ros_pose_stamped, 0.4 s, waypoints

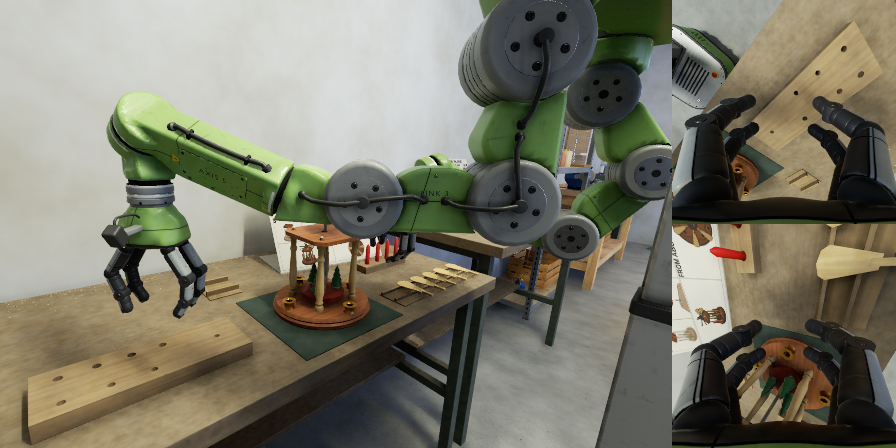R 464 -78 892, 47 1 -88, -88 -2 -47, 47, tips 19 -31 147, 18 31 147, -18 31 147, -18 -31 147. L 430 505 921, 0 -1 -100, 74 67 0, 63, tips 19 39 146, 18 -39 147, -18 -39 147, -18 38 146. Base. Camera -91 635 1160, 71 -67 -22, -68 -74 5
right_pose: {position: {x: 0.4644, y: -0.0776, z: 0.8922}, orientation: {x: -0.694, y: 0.678, z: -0.171, w: 0.175}}
right_gripper: {position: 0.0466}
right_thumb: {thumb_x: 0.0187, thumb_y: -0.0314, thumb_z: 0.1466}
right_index: {index_x: 0.0184, index_y: 0.0311, index_z: 0.1467}
right_middle: {middle_x: -0.0184, middle_y: 0.0312, middle_z: 0.1466}
right_ring: {ring_x: -0.0184, ring_y: -0.0311, ring_z: 0.1466}
left_pose: {position: {x: 0.4301, y: 0.5046, z: 0.9206}, orientation: {x: 0.403, y: 0.915, z: -0.003, w: 0.001}}
left_gripper: {position: 0.0625}
left_thumb: {thumb_x: 0.0187, thumb_y: 0.0391, thumb_z: 0.1462}
left_index: {index_x: 0.0184, index_y: -0.0394, index_z: 0.1469}
left_middle: {middle_x: -0.0184, middle_y: -0.0388, middle_z: 0.1469}
left_ring: {ring_x: -0.0184, ring_y: 0.0384, ring_z: 0.1461}
base: {forward: 0.0000, left: 0.0000, turn_left: 0.000}

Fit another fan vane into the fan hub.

right_pose: {position: {x: 0.4598, y: -0.0991, z: 0.8721}, orientation: {x: -0.825, y: 0.536, z: -0.100, w: 0.150}}
right_gripper: {position: 0.0464}
right_thumb: {thumb_x: 0.0187, thumb_y: -0.0312, thumb_z: 0.1466}
right_index: {index_x: 0.0184, index_y: 0.0312, index_z: 0.1466}
right_middle: {middle_x: -0.0184, middle_y: 0.0312, middle_z: 0.1465}
right_ring: {ring_x: -0.0184, ring_y: -0.0315, ring_z: 0.1466}
left_pose: {position: {x: 0.4308, y: 0.5046, z: 0.9204}, orientation: {x: 0.403, y: 0.915, z: -0.003, w: 0.000}}
left_gripper: {position: 0.0624}
left_thumb: {thumb_x: 0.0187, thumb_y: 0.0395, thumb_z: 0.1462}
left_index: {index_x: 0.0184, index_y: -0.0393, index_z: 0.1470}
left_middle: {middle_x: -0.0184, middle_y: -0.0387, middle_z: 0.1470}
left_ring: {ring_x: -0.0184, ring_y: 0.0387, ring_z: 0.1462}
